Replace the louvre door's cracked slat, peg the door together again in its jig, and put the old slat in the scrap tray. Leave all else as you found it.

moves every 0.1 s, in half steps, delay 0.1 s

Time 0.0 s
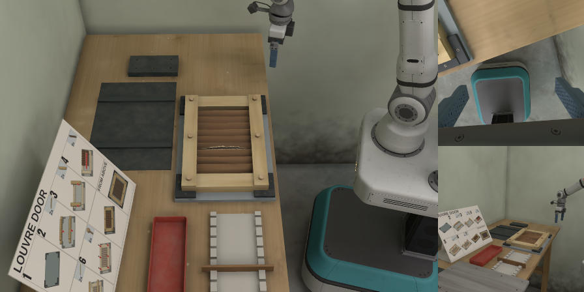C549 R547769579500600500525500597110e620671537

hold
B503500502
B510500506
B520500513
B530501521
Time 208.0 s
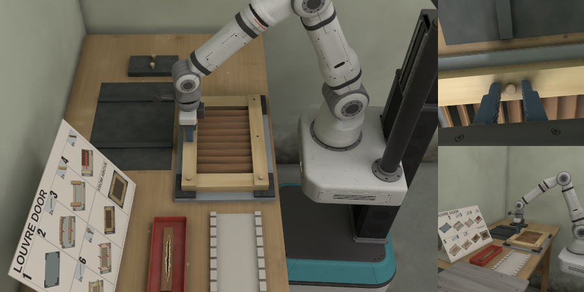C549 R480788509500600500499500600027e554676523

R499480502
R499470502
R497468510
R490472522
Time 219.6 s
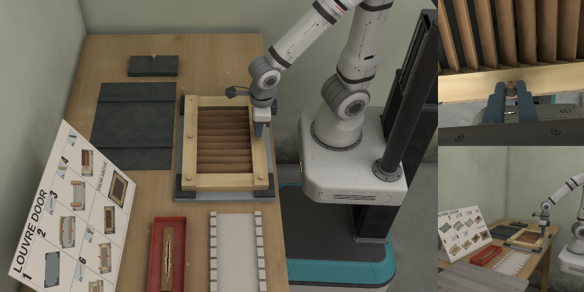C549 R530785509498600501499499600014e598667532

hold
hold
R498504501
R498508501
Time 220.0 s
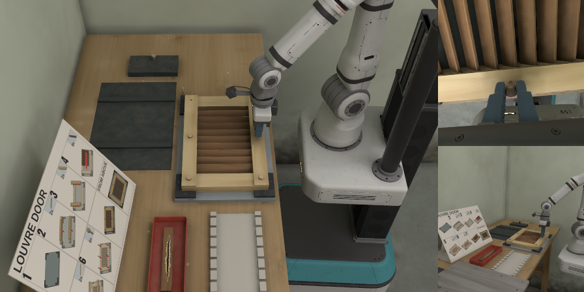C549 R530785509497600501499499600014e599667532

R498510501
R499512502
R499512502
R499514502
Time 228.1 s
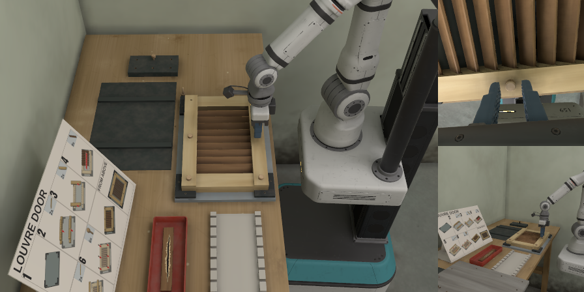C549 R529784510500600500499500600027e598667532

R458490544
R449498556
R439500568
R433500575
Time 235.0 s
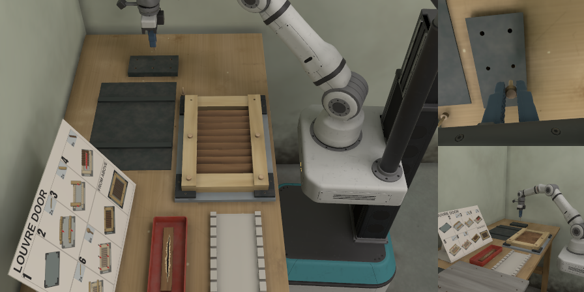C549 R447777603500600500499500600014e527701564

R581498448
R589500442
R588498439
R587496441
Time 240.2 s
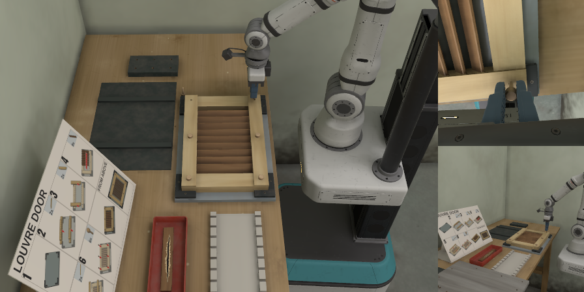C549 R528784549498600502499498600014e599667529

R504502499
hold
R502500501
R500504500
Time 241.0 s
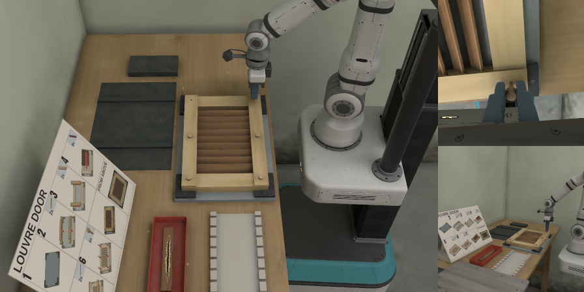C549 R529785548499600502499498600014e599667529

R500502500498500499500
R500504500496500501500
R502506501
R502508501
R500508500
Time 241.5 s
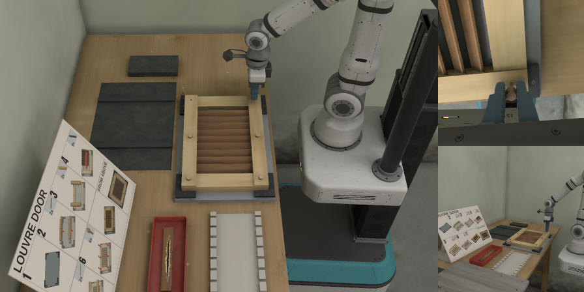C549 R529785548498600500499500600014e598667529

R499510502
R499508502
R499508502
R499508502
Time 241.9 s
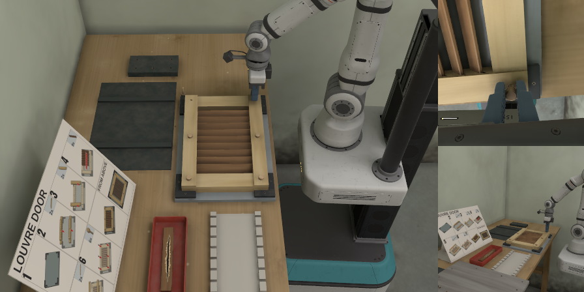C549 R529787549498600499499501600014e597667530

R499510502
R498510499
R498508499
R498508499
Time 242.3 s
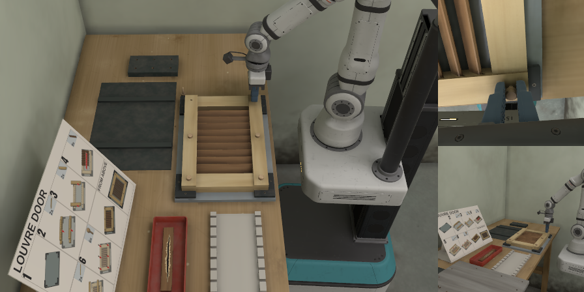C549 R529788549499600499499500600014e596667530

hold
hold
R498504499500500500514
R498500499500500500509
R499492502
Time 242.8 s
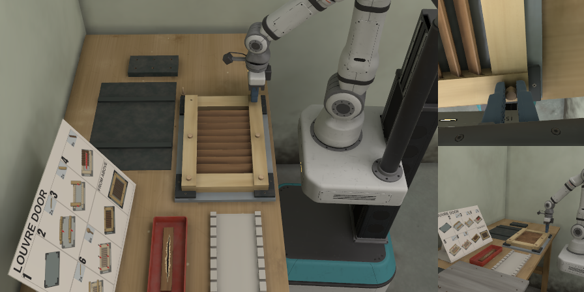C549 R529788549499600500499500600014e595667530

R503486503501500498500
hold
R502494501
hold
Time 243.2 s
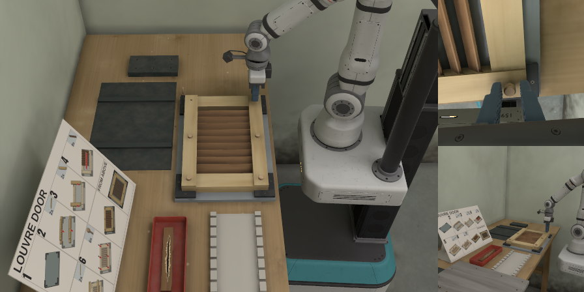C549 R529786549500600500499500600023e597667530

hold
hold
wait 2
R501500498
R501500498500500500478
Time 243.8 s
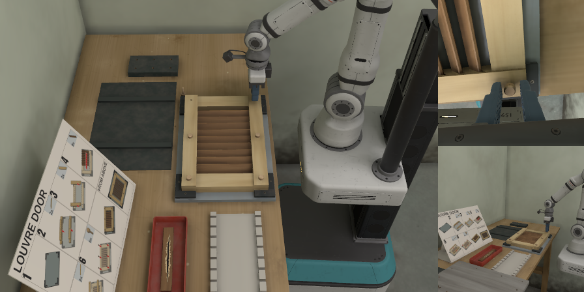C549 R529786549500600500499500600023e597667530

R501500498
hold
hold
hold
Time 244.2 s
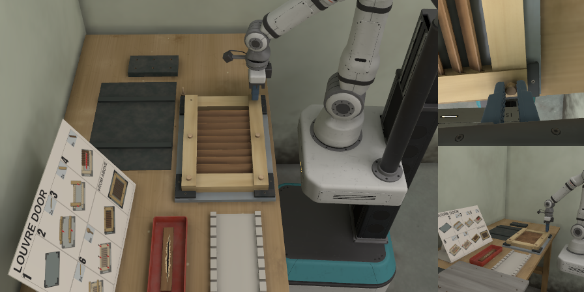C549 R529786549500600500499500600014e597667530

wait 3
R500504500
R500506500
R501510498
R499514498
R501516498
R501518498
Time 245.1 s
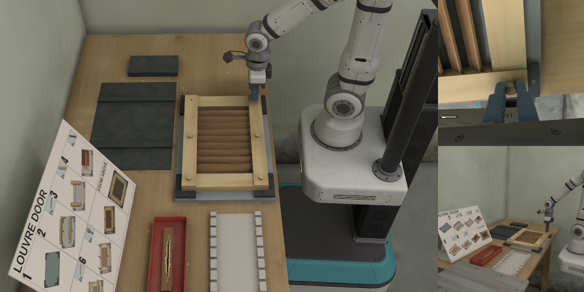C549 R529787549500600501499499600014e597667530

R501516498
R501514498
R501514498
R501514498
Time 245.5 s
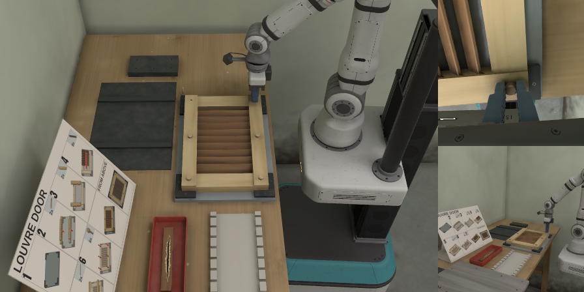C549 R529788549500600501499499600014e595667530

hold
hold
R501516498
R501520498
R502520499
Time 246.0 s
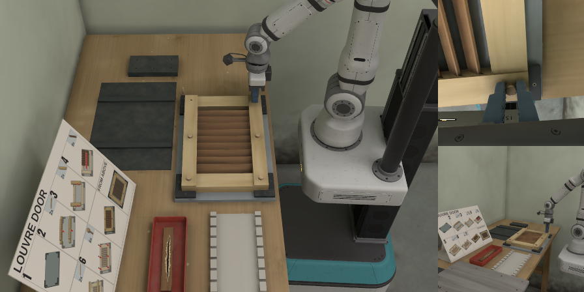C549 R529789549500600501499499600014e595667530

hold
hold
R502512499
R503506497
R501500496
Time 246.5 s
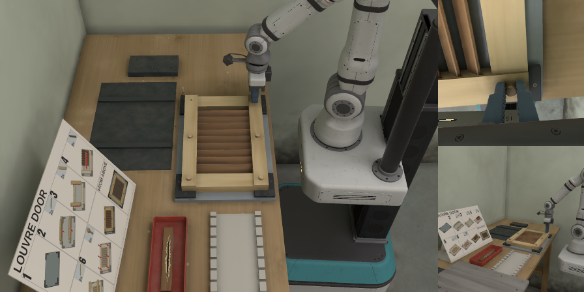C549 R529789549499600500499500600014e595667530

R501496496
R501494498
hold
hold
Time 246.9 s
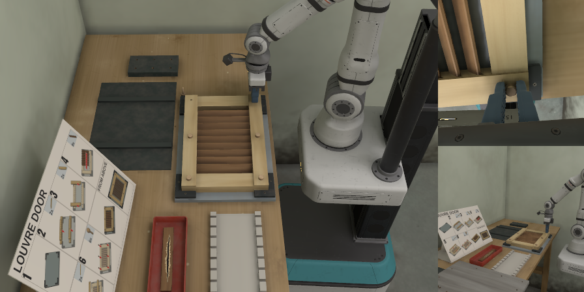C549 R529788548500600501499499600014e596667530

hold
R501498498499500502514
R501498498499500502513
hold
hold
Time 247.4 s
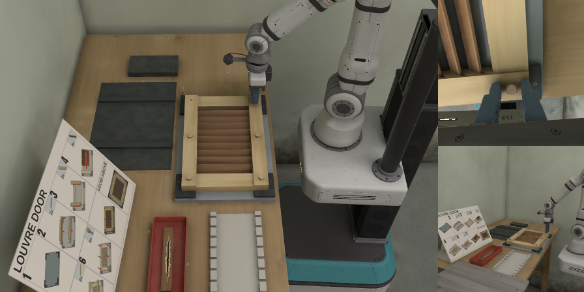C549 R529788548499600501499499600027e596667530

hold
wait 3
R500492500
R500484500
R498474499
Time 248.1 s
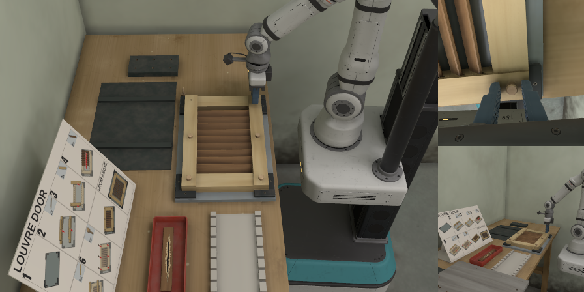C549 R529788548499600500499500600027e596667530

R493470502
R475474508
R456482515
R436494521
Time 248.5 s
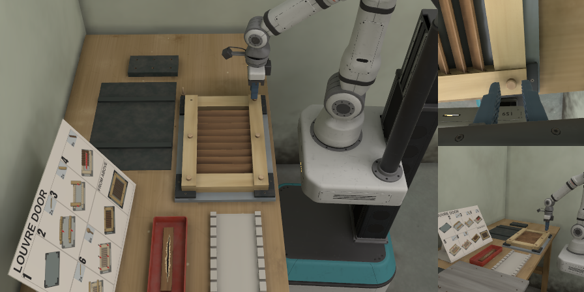C549 R527782549499600501499499600027e599667529

R420500525
R408502530
R402498533500500500500
R398498532
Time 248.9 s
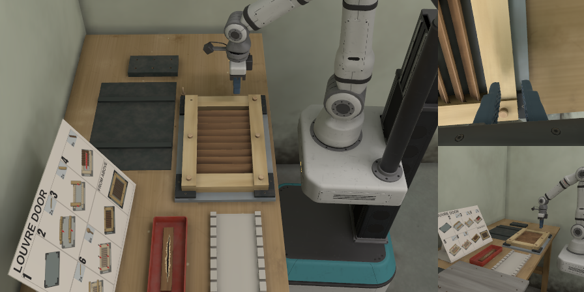C549 R512782554500600500499500600027e584668533

R394500529
R397502525
R406502525
R417500522
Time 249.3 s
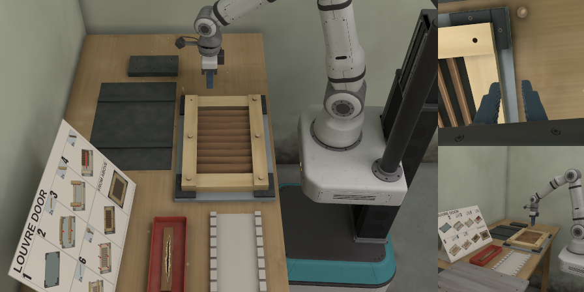C549 R492782559500600500500500600027e566672539

R423500522
R437502518
R452506516
R470512510
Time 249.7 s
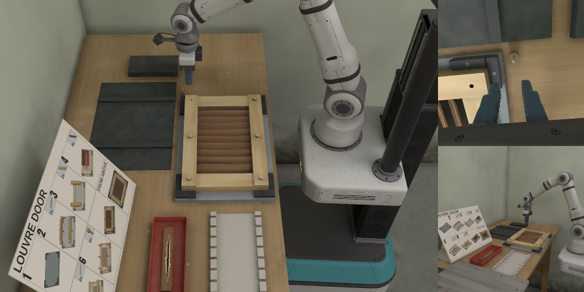C549 R476782564500600500499500600027e553677542

R483518508
R493520504
R499516502
hold
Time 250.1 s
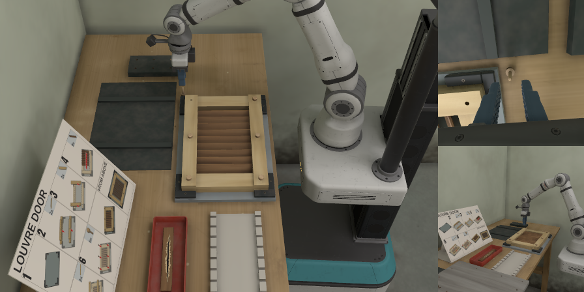C549 R471785566500600500499500600027e549679544

R500502500
hold
hold
hold
R500508500500500500491
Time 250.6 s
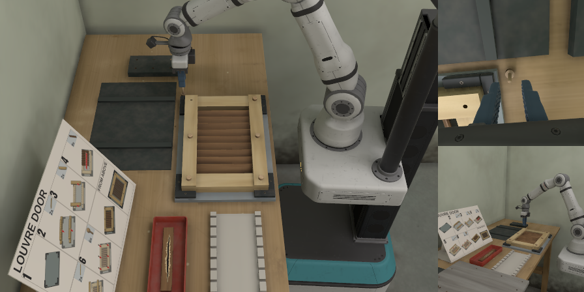C549 R471786566499600500499500600027e548679544

R500516500
R501524498
R501526498
R501526498
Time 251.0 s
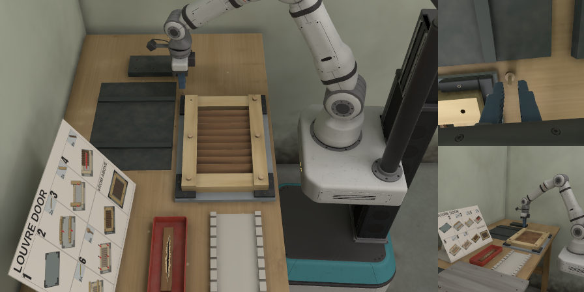C549 R471790565499600500500500600018e547680544

R500524500
R501520498
R501518498
R499516498
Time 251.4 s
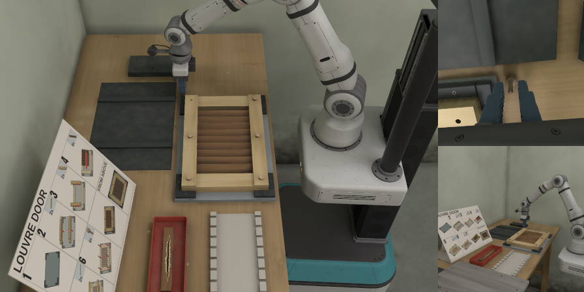C549 R471794565500600500499500600018e545681545

R500514500
R500508500
hold
hold
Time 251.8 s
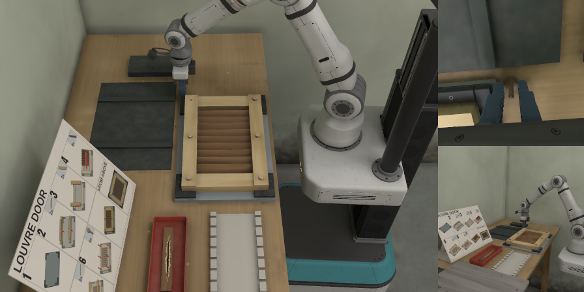C549 R471797565500600500499500600018e543682545

R500500500500500500497
hold
hold
R500500500500500500497
hold
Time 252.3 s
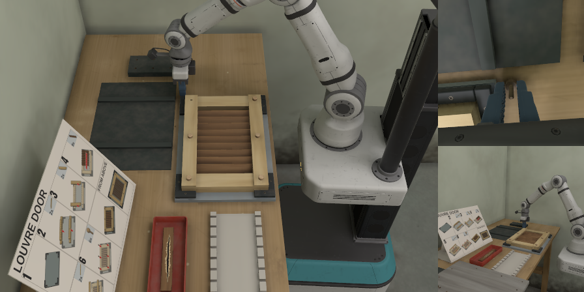C549 R471797565500600500499500600012e543682545

R500500500500500500497
hold
R500498500500500500497
hold
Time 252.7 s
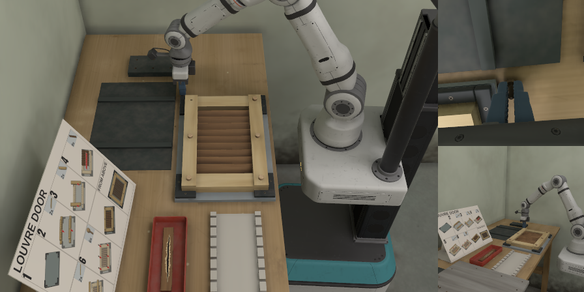C549 R471797565500600500499500600006e543682545

hold
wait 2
R502494501500500500507
R501486502
R501474504
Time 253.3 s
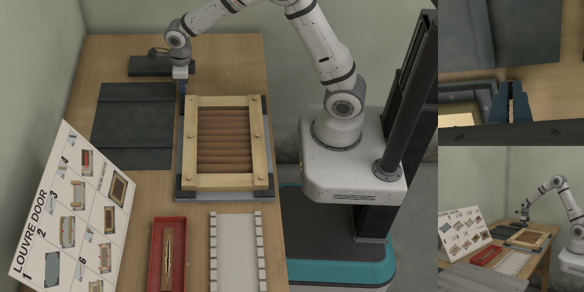C549 R471796565500600500499500600005e543682545

R500468506
R502470507499502498500
R509476507496506493500
R512488508493512488500
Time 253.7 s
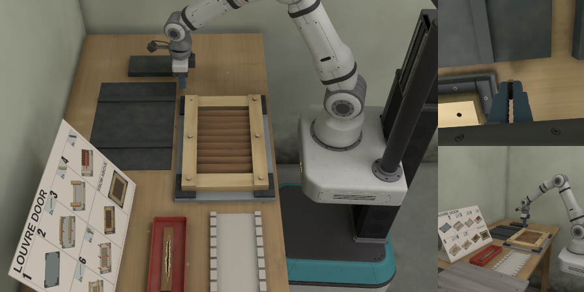C549 R472790566501600500500500600005e546681545

R518498509492516483500
R522504510491520479500
R524504511488522478500
R526504509486524475500
